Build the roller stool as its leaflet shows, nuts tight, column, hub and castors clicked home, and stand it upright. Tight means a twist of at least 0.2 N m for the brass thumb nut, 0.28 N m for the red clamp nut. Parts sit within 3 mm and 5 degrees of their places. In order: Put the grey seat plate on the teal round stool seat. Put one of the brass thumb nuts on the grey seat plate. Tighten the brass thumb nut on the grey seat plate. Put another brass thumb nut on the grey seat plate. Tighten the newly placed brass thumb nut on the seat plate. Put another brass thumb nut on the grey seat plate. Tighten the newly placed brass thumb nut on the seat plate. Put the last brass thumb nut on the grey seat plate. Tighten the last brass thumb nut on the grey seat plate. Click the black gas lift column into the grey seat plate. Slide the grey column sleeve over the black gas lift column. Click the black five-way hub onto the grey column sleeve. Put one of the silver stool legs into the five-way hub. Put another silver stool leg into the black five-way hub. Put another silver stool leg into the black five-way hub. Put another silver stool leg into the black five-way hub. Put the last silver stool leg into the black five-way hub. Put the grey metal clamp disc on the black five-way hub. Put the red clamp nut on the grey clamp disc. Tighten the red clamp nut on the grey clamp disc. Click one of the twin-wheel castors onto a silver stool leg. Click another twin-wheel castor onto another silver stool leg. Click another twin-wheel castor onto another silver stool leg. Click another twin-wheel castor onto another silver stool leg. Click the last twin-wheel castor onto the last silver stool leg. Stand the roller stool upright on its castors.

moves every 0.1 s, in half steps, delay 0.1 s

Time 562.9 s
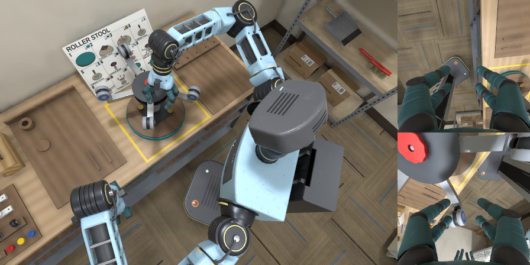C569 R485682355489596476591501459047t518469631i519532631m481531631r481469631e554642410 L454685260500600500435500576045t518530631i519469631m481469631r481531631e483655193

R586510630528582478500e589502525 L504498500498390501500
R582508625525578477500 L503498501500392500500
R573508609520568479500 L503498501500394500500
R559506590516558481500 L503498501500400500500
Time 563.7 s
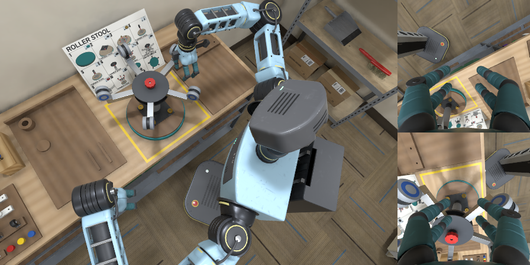C569 R504684385499600499548500412047t518469631i519532631m481531631r481469631e573645415 L455684260500600500402500481045t518530631i519469631m481469631r481531631e483654193

hold
L502500499500492500500
hold
hold
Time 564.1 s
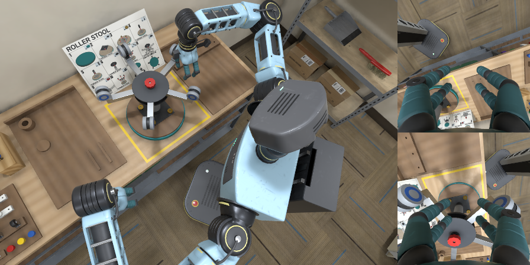C569 R504684386499600500546501411047t518469631i519532631m481531631r481469631e574645415 L455684260500600500405500470045t518530631i519469631m481469631r481531631e483653193

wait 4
R501498497
hold
hold
R502500499
hold
hold
B501501497
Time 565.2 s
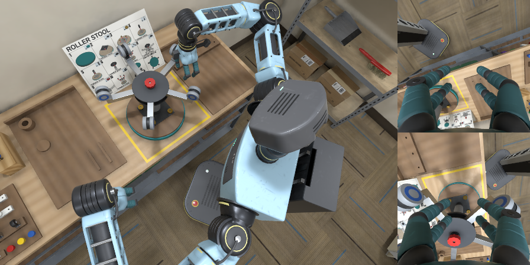C569 R504684386499600500546501411047t518469631i519532631m481531631r481469631e573645415 L455684260500600500405500470045t518530631i519469631m481469631r481531631e483653193

B503504487
B505508472
L499500498 B508512458
B511516446
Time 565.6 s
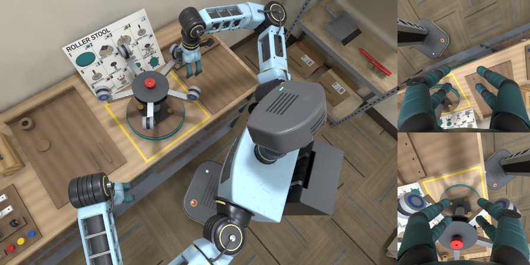C569 R509685389499600500539501408047t518469631i519532631m481531631r481469631e580645412 L450684268500600500403500477045t518530631i519469631m481469631r481531631e473653199

B514518437
B515519431
B515520429
B515521429
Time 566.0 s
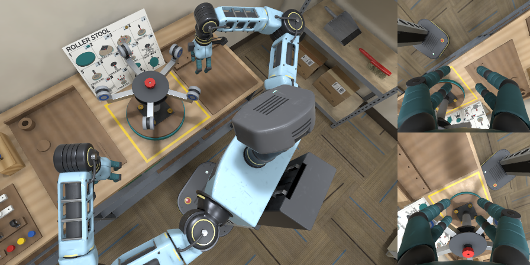C569 R521685394500600501519501402047t518469631i519532631m481531631r481469631e596645403 L439685288500600500400500498045t518530631i519469631m481469631r481531631e448653216

B515520432
B513517438
B511514447
B508512459
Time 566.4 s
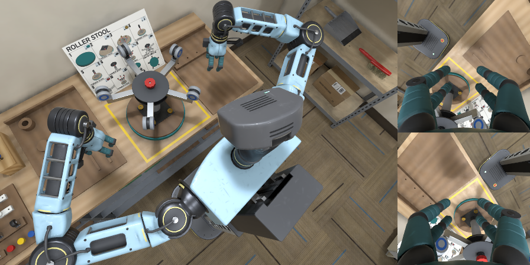C569 R534684397500600501500501400047t518469631i519532631m481531631r481469631e610645392 L433685308500600500401500517045t518530631i519469631m481469631r481531631e428653236

B505508473
B502504488
hold
hold
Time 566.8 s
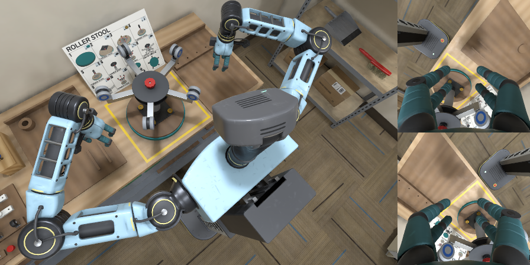C569 R538684397500600501495501400047t518469631i519532631m481531631r481469631e613645388 L432684313500600500402500522045t518530631i519469631m481469631r481531631e424653241

hold
hold
hold
hold
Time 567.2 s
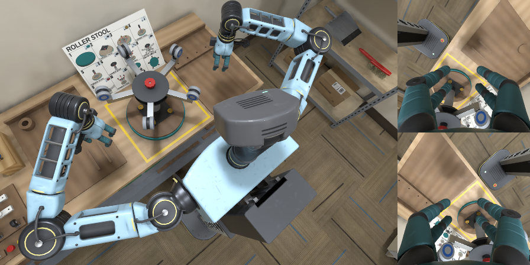C569 R538685397500600501495501400047t518469631i519532631m481531631r481469631e613645388 L433684313500600500402500521045t518530631i519469631m481469631r481531631e424653241

hold
R501500497 L501500497
R502510499e498510501 L501510497e499512503
R502526499e498526501 L502526499e499526503
R502542499e498542501 L502542499e501542502
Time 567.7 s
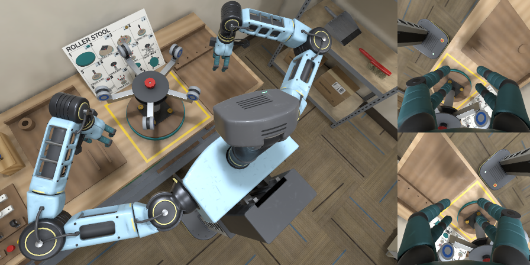C569 R538686397500600501495501400047t518469631i519532631m481531631r481469631e613647388 L433686313500600500402500521045t518530631i519469631m481469631r481531631e424655241

R501558497e498554501 L502558499e500554500
R501566497e500560500 L501566497e500560500
R501566497e500560500 L501566497e500562500
R501562497e498560501 L501562497e500560500
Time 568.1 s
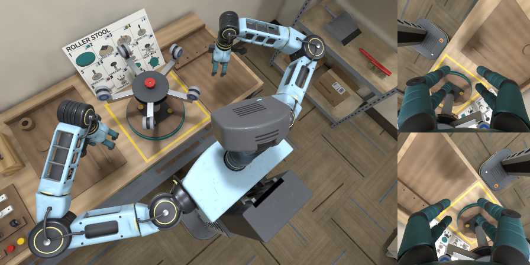C569 R538697397500600501495501400047t518469631i519532631m481531631r481469631e613656388 L433697313500600500402500521045t518530631i519469631m481469631r481531631e424665241

R501558497e498560501 L501558497e499558503
R502556499e498558501 L502556499e499558503
R502554499e498556501 L502554499e499556503
R502552499e498554501 L502552499e499556503
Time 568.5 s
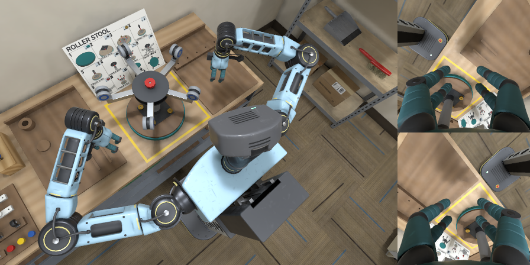C569 R538707397500600501495501400047t518469631i519532631m481531631r481469631e613666388 L433707313500600500402500521045t518530631i519469631m481469631r481531631e424674241

R501550497e498554501 L501550497e499554503
R501542497e496550501 L501542497e500550504
R501528497e496536501 L501528497e500536504
hold
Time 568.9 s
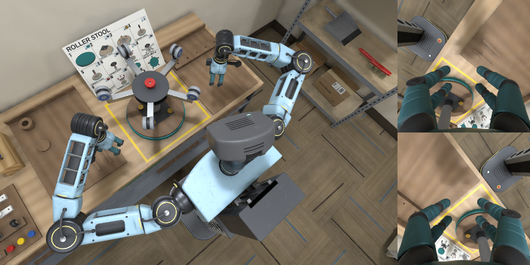C569 R538714397500600501495501400047t518469631i519532631m481531631r481469631e613674388 L433714313500600500402500522045t518530631i519469631m481469631r481531631e424683241

hold
hold
R502500499t501499500m500501501r500499500 L501500497500498500500t500502500i500499500m500499500r500501500
R505500502500508494500t501487500i500512500m500513501r500487500 L495500493494492502500t500514500i500487500m500487500r500513500
R509500507499516487500t500480500i500519500m500520500r500480500 L489500489488480503500t500521500i500480500m500480500r500521500
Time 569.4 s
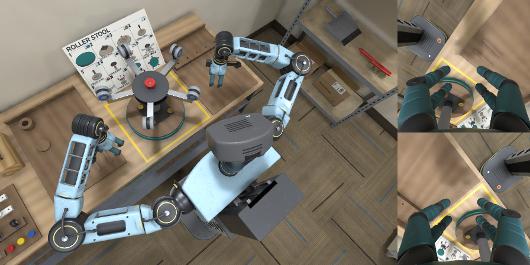C569 R538715397500600501495501400047t518468631i519532631m481532631r481469631e612675388 L433714313500600500402500521047t518531631i519468631m481469631r481531631e424683241

R513500512497532475500 L482502488475462503500m500482500r500518500
R516502518493546466500 L479508489466446501500e497482542
R508506516488556459500e438476516 L484514502459436499500e499468558
R498510512484562455500e424464515 L493520516455430496500e502462570
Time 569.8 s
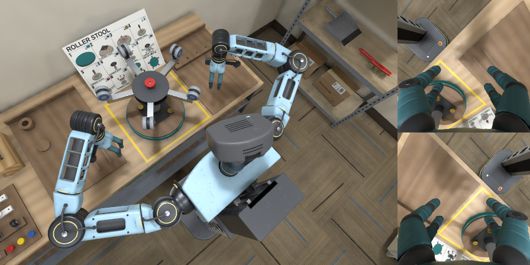C569 R540715400514599496476500403084t518449631i519550631m481550631r481450631e606673390 L430715311502599485400501498084t518551631i519450631m481450631r481550631e423681247

R483512505480566454500m500501500e409454510 L507526528454428492500e505466584
R470514499476566456500e400464509 L515530537454428488500e507476588
R461516494473568459500 L518534540458428482500e509492587
R456518492470566462500 L521536543461428477500e510502580
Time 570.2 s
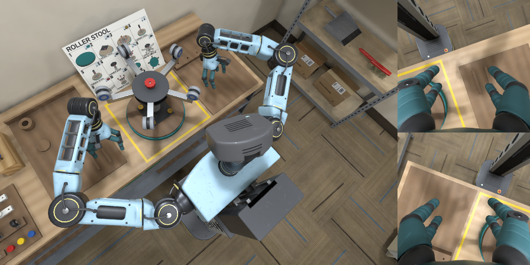C569 R538717400534590474441499419085t518449631i519550631m481551631r481449631e590667392 L431720316518591463410501457086t518551631i519449631m481449631r481550631e424676261

R455520490465566466500 L521538543464428473500e513504570
R455522490460566470500e419524506 L521536543467428470500e513504561
R458522491458568476500e428520503 L521536541472428466500e509518550
R458520491455568479500e437520499 L521536541475426463500
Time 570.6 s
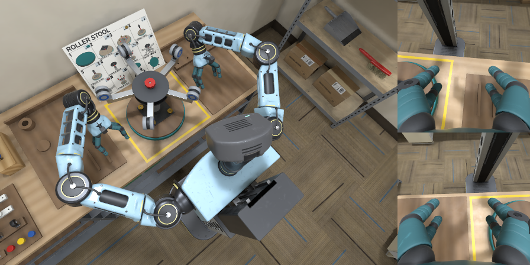C569 R530720398535574443415500448085t518449631i519551631m481551631r481449631e576670393 L435726323549576459435500424086t518551631i519449631m481449631r481551631e426678272

R458520491455568483500e454532503 L520538539479426459500
R457522489453566489500e481558512 L522538539483426457500
R460522490450566494500e507572517 L521538537489426455500
R463524489450568498500 L523536536492426454500
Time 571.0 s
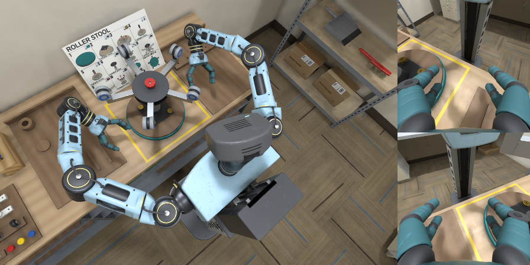C569 R523723396517555418402501480085t518449631i519551631m481551631r481449631e571674394 L438731330576560474468500405086t518551631i519449631m481449631r481551631e425684274

R465522488450568505500 L523536536499426453500
R463522487450570509500 L525536535503426454500
R462522485449570514500 L525538535509426453500
R462522485452570519500 L525538535512426454500
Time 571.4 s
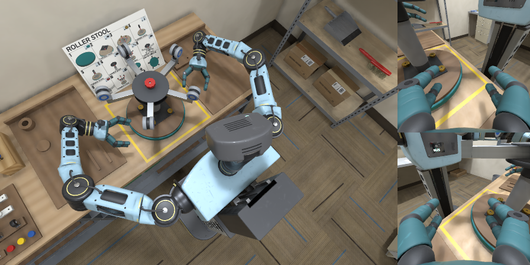C569 R515726394483529406402500518085t518449631i519551631m481551631r481449631e578685396 L442737337593536509510500400086t518551631i519449631m481449631r481551631e423692266

R462522485453568523500 L526534539515432457500
R462520485456568526500 L528530543518438463500
R457518485463562527500 L529524551515450473500
R453516484470556527500 L532518558514460481500
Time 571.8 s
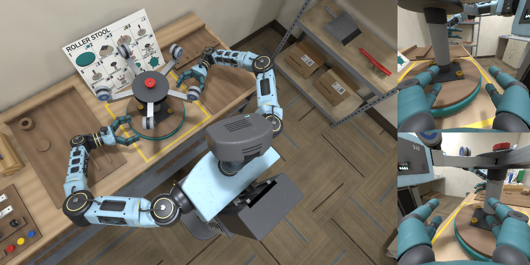C569 R507729392446499416416500554085t518449631i519551631m481551631r481449631e590693396 L447742345588511547547500412086t518551631i519449631m481449631r481551631e423701256

R444514483478544521500 L533510567509474490500
R435510483485534517500 L532504571507486495500
R427506484492522512500 L530500565
R424502483e452516504 L527498556
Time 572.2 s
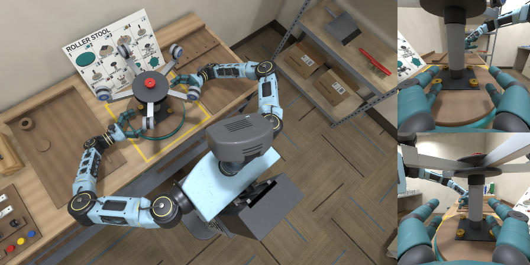C569 R496732390426479436435501576085t518449631i519551631m481551631r481449631e592701395 L452745358579501562562499421086t518551631i519449631m481449631r481551631e424707260

R431498484e446510504 L521496541e506504536
R440496485 L515496526
R457496489 L508496514
R473498491
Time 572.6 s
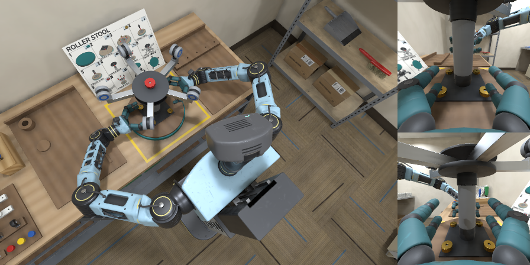C569 R485732388425476439437500578085t518449631i519551631m481551631r481449631e586702396 L454745365578500562562500422086t518551631i519449631m481449631r481551631e425708264

R485498495 L503498501
hold
hold
hold
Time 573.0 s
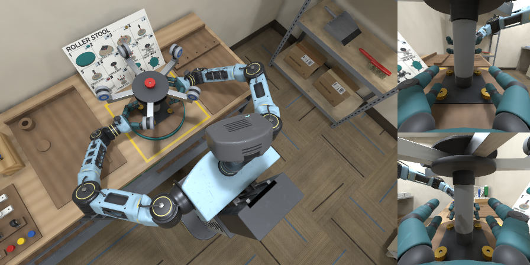C569 R481732387424476439437500578085t518449631i519551631m481551631r481449631e583703396 L455745366578500562562500422086t518551631i519449631m481449631r481551631e425708265

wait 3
R495494493 L508498503
R488490485 L517496510
R475486475 L530494521
R466484468 L539494528
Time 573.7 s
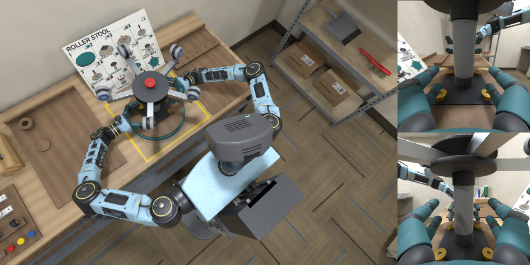C569 R480731386424476439437500578085t518449631i519551631m481551631r481449631e582703396 L456744367578500562562500422086t518551631i519449631m481449631r481551631e425708266

R461482466 L545496532
R459484467 L545498532
R463486467 L541498529
R469488471 L535498523
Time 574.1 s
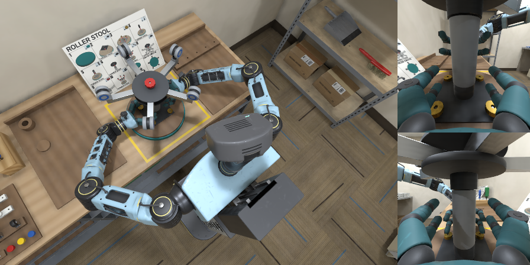C569 R473729380424476439437500578085t518449631i519551631m481551631r481449631e578703396 L463744373578500562562500422086t518551631i519449631m481449631r481551631e426709271

R479492480 L526498518500498500500
R486494486 L519500510
R493496492 L510500504
hold
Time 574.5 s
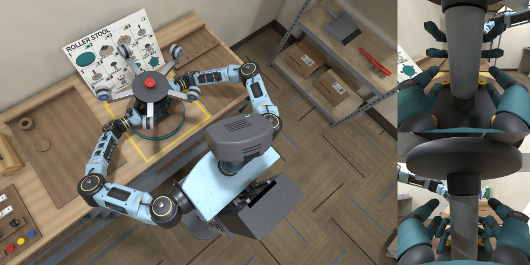C569 R470727377424476439437500578085t518449631i519551631m481551631r481449631e576703395 L467744376578500563563500422086t518551631i519449631m481449631r481551631e427710272

L502498499
Rt500505500i500496500m500494500r500505500 Lt500495500i500506500m500505500r500495500
hold
Ri500496500r500505500 Lt500495500i500506500
